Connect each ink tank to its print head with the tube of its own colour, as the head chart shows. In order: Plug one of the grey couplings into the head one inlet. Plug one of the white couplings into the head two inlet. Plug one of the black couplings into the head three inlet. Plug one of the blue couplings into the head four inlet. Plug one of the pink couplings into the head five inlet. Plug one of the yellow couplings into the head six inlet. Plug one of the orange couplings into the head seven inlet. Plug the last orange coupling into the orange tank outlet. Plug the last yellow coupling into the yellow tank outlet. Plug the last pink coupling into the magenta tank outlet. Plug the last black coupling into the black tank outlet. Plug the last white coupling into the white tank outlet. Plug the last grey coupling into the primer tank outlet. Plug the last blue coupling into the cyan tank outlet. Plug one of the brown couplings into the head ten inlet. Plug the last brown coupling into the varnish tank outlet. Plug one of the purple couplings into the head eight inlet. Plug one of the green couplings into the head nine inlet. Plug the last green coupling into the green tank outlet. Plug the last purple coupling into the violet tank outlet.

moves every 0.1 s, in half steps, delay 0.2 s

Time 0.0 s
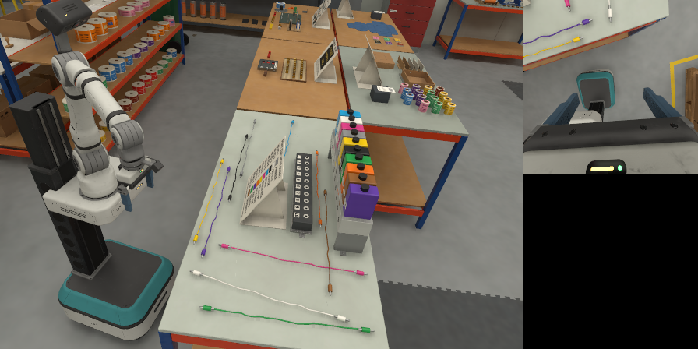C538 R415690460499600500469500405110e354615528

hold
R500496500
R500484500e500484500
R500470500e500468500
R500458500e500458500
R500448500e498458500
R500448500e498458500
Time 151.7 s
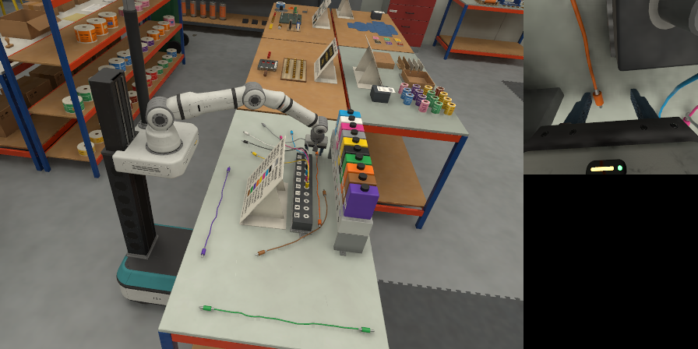C538 R586761637504594534401500511057e502665603

R498500500500500500460
R498500500500500500461
R500498500
hold
hold
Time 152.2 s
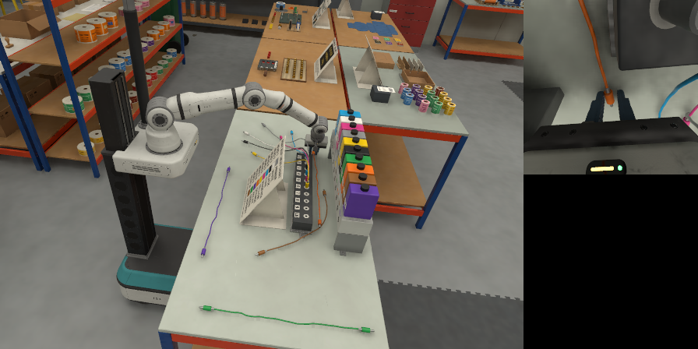C538 R586761637503594534401500511014e502665603

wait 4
R500494508
R500486518
R500474534
R502464548500498498500
R504450558500496492500
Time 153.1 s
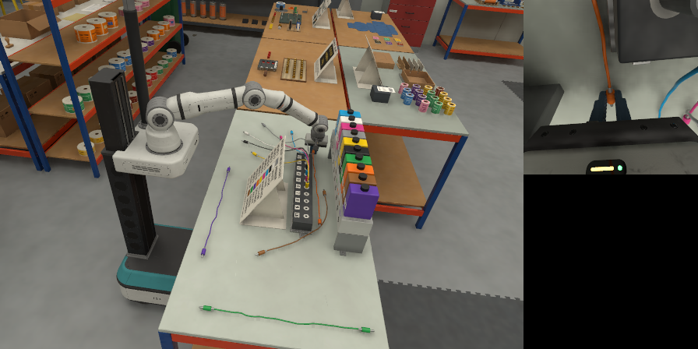C538 R587760639503594534401500511013e501665604

R502442562500492488500
R500436560500488482500
R502432556500484476500
R500428552498482474500
R498428552498480472500
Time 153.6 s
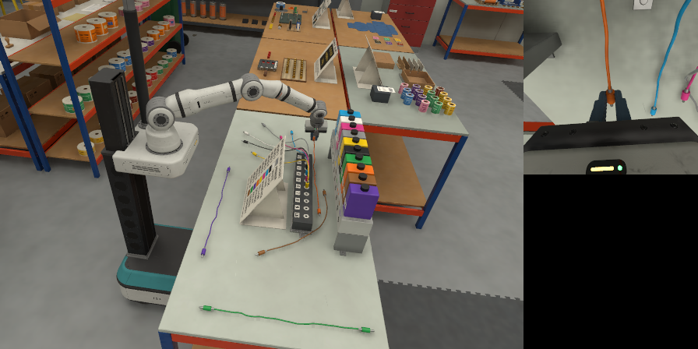C538 R588745655511593535401511504013e497654612

R500430552500480472500
R500430550500482472500
R498428548500482474500
R496424546500484474500
R494418538500486474500
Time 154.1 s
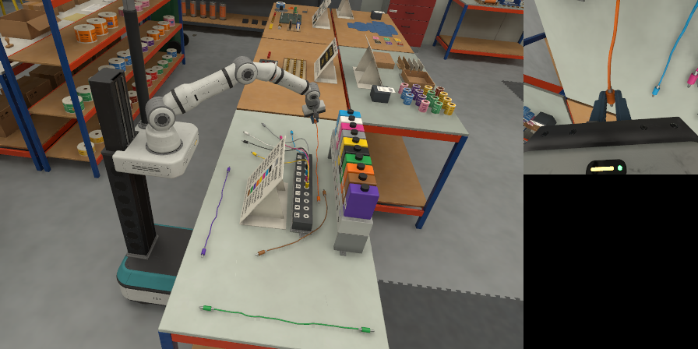C538 R588726669529588537408536486013e488639618

R494412534500488476500
R494410528498488478500
R494410526498490480500
R492410524500490480500
R492410524500490480500
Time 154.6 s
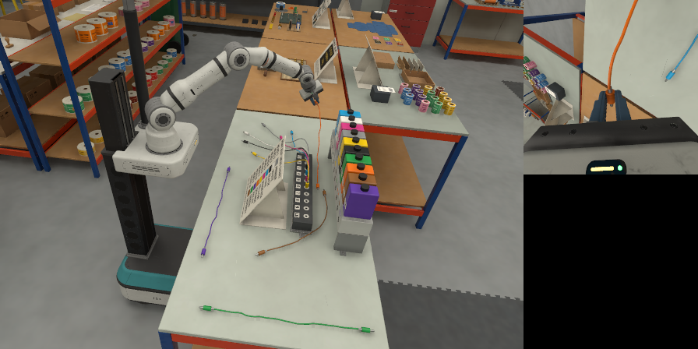C538 R587703679543581540421555474013e479626619

R494412524500492480500
R494414524500492480500
R494420516500494482500
R492428508498496486500
R492436502498496488500
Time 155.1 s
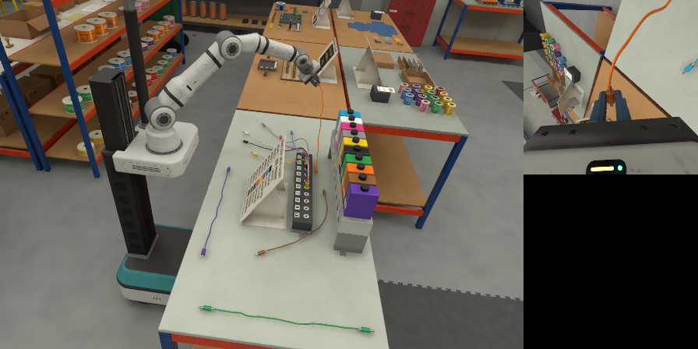C538 R586681685553573543433567469013e472618619

R494442498500498490500
R494444494500500492500
R494446494500500494500
R496446494500500494500
R498446494500500492500
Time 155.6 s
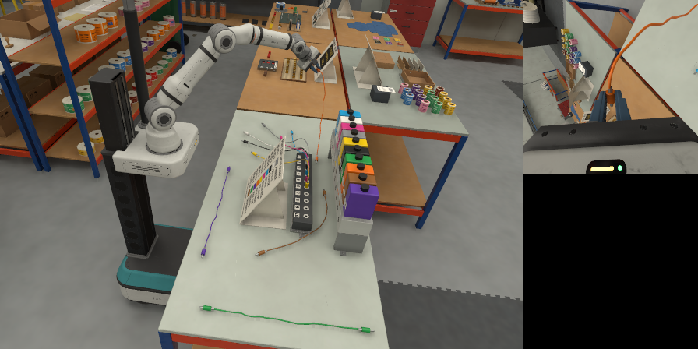C538 R584662685560567544442574466013e465610617

R496448492500500492500
R496450492498500494500
R496454492498500496500
R496460494500500496500
R498468492
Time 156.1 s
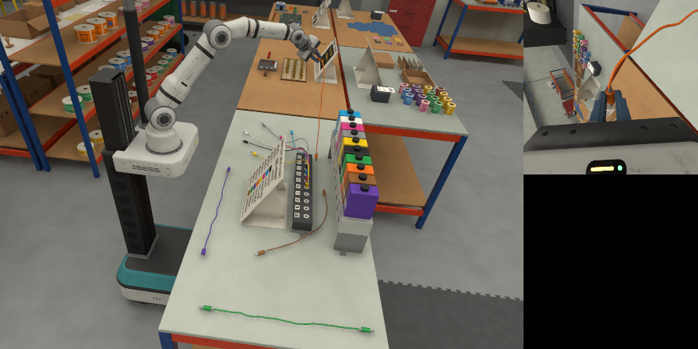C538 R583649683564564543446577466013e462607615

R498470490
R498472492498502500500
R498472492
R496472492
R498472490
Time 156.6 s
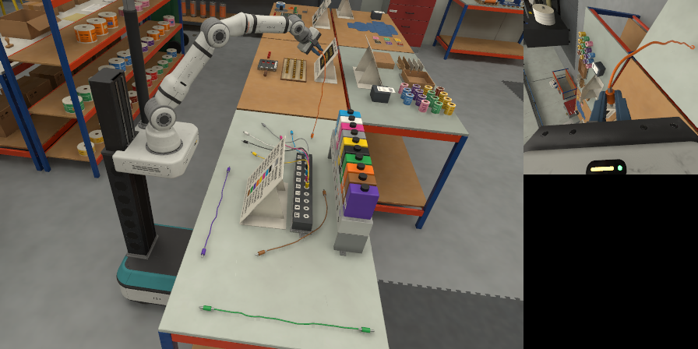C538 R582640681565563543447578466013e460605614

R498472492500502498500
R496474492
R496472492
R496470492
R498474492
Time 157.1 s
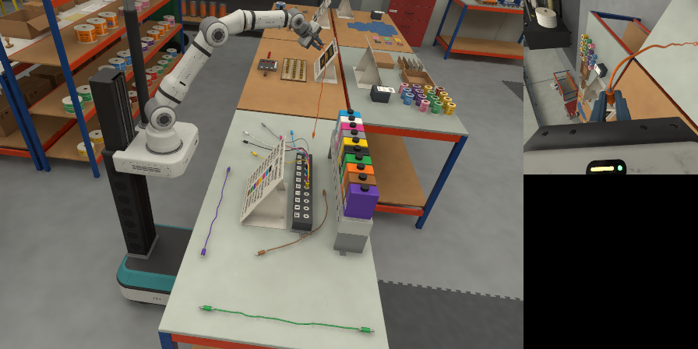C538 R581633679566563542447578466013e459604613

R498480494
R500486496
R500492496
R500496498
hold
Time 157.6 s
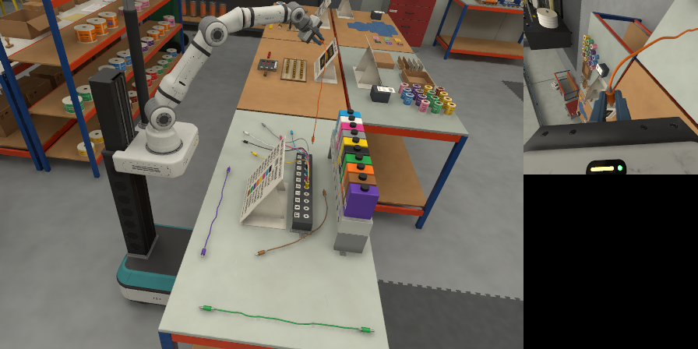C538 R581627677566563542447578466013e459604612

hold
hold
hold
hold
R498500500
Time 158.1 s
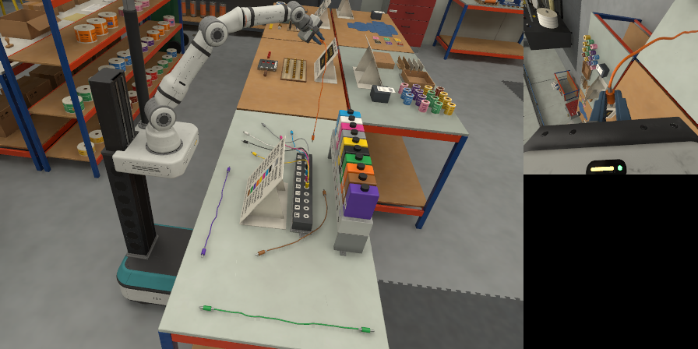C538 R581627677566563542447578466013e459604612

hold
hold
hold
R500500500
hold
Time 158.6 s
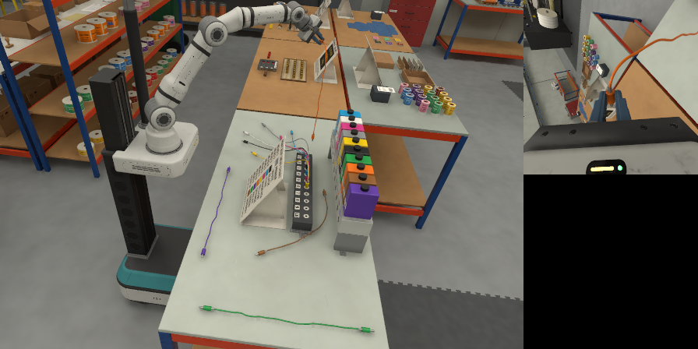C538 R581627677566563542447578466013e459604612

hold
hold
hold
hold
hold
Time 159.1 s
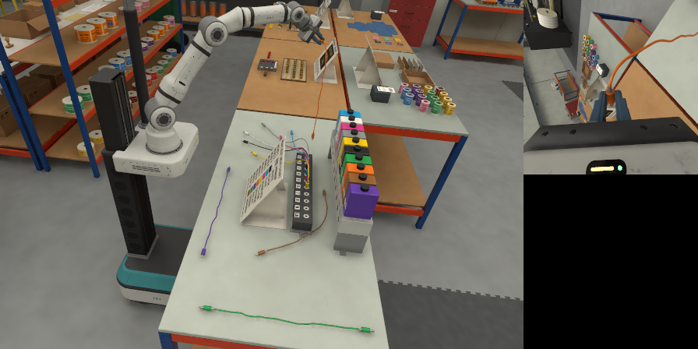C538 R581627677566563542447578466013e459604612

hold
hold
hold
hold
hold
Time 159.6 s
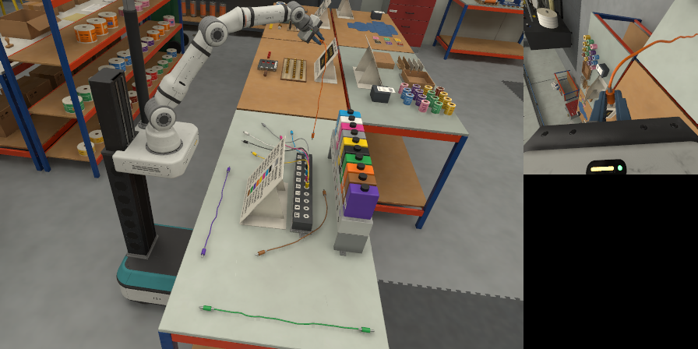C538 R581627677566563542447578466013e459604612

hold
hold
hold
hold
hold
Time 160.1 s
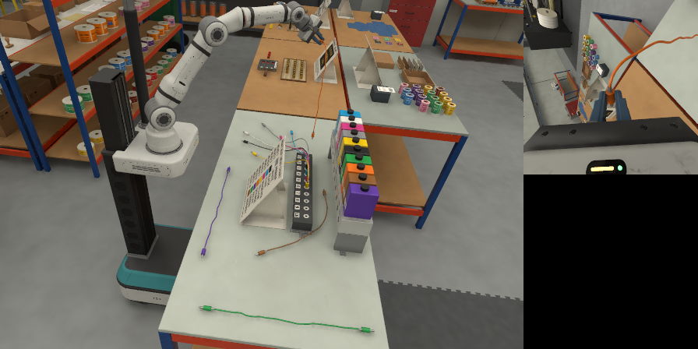C538 R581627677566563542447578466013e459604612

hold
hold
hold
hold
hold
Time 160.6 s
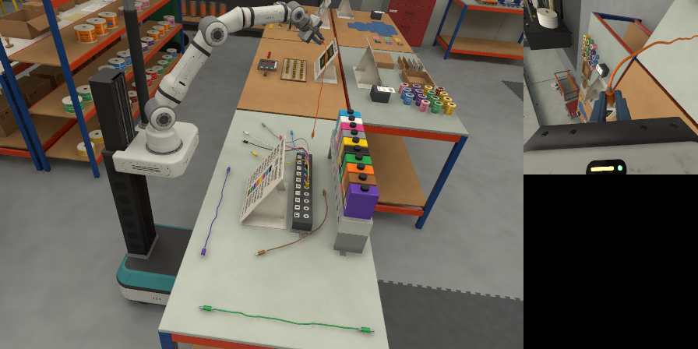C538 R581627677566563542447578466013e459604612

hold
hold
hold
hold
hold
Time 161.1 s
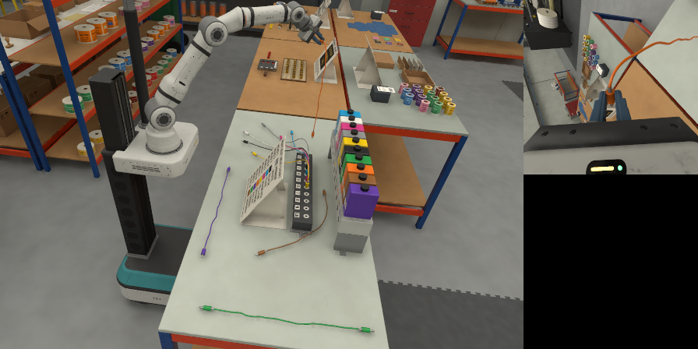C538 R581627677566563542447578466013e459604612

hold
hold
hold
hold
hold
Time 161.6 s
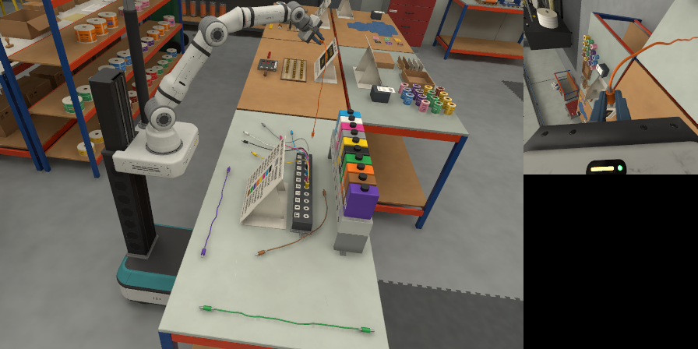C538 R581627677566563542447578466013e459604612

hold
hold
hold
hold
hold
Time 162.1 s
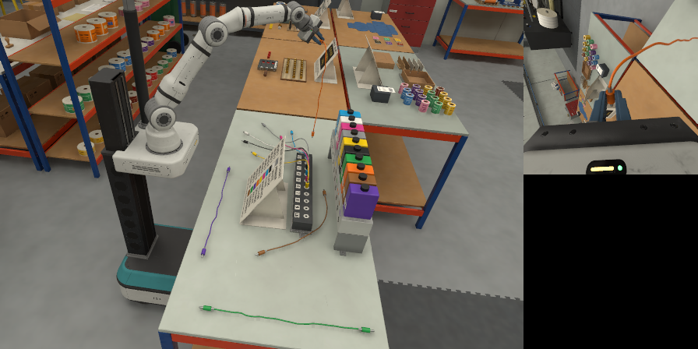C538 R581627677566563542447578466013e459604612

R492496498494498500500
R484492494490494500500
R470484490484488502500
R460480486478484504500
R454476484474480504500
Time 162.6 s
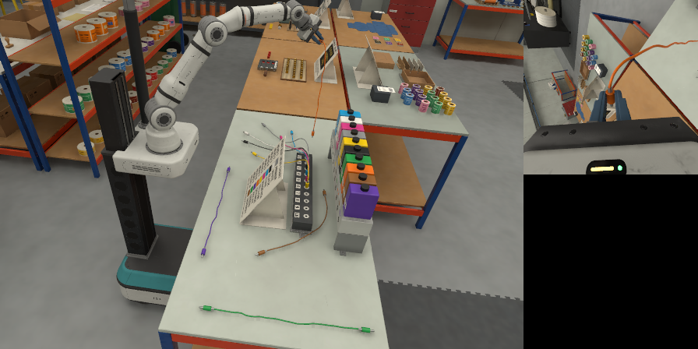C538 R579627677565564541448577462013e458603612

R450474482472478504500
R448474480470476504500
R448474480470476504500
R450480480472476504500
R452488478474476504500
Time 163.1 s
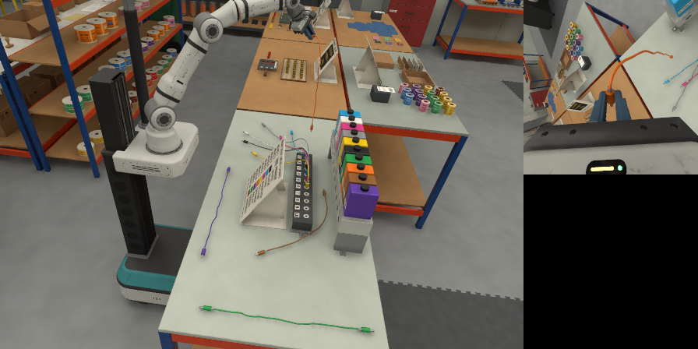C538 R565620672554577535457561433013e453600611

R452492474476474502500
R452496472478470500500
R452500472478470500500
R454502470478470500500
R454502470478470500500
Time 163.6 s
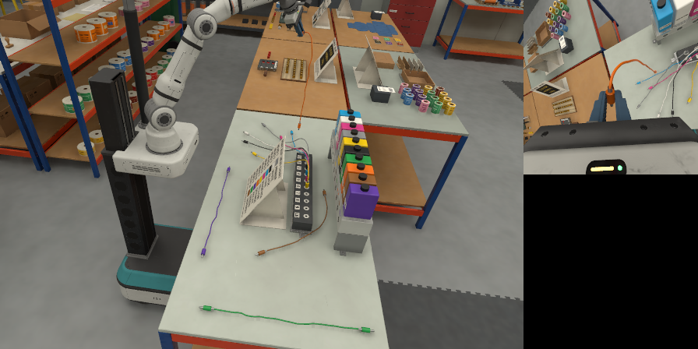C538 R553617666546584529473544414013e448596608

R454502470478470500500
R454502470478470500500
R454500472478470500500
R454500472478470500500
R454500470480470500500
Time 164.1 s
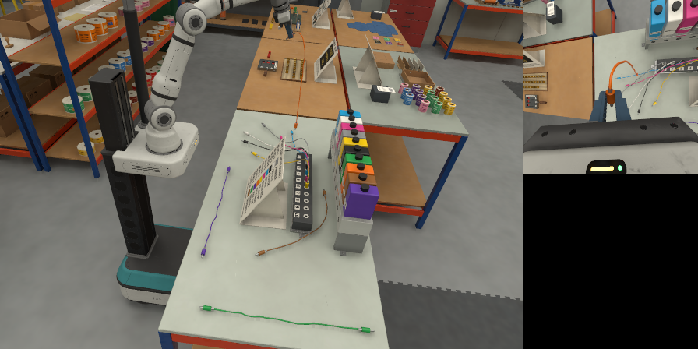C538 R540618658538590522502523403013e437590603

R454502470478470500500
R454500470478470500500
R454500470478470500500
R454500468478470500500
R456500468478470500500
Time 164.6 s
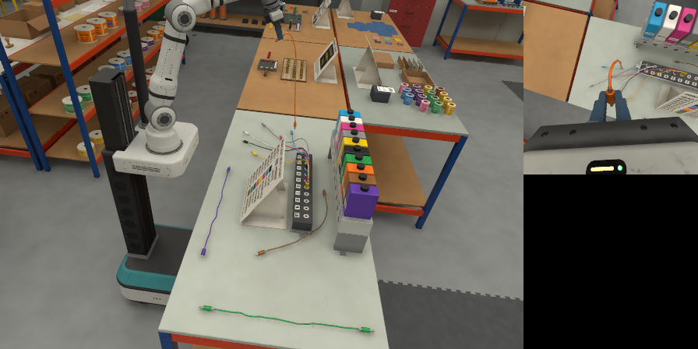C538 R527618650533594514530504405013e427587598

R456500470480470500500
R456502470480470500500
R456502468478472502500
R458506466480472508500
R460510464480472514500
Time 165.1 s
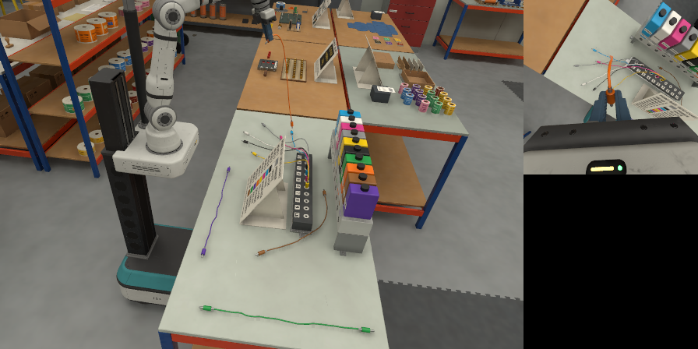C538 R515619642530595504556486418013e418585594

R462514460482474518500
R460514460482476520500
R460514460482476522500
R460514458480476522500
R462514458480476520500
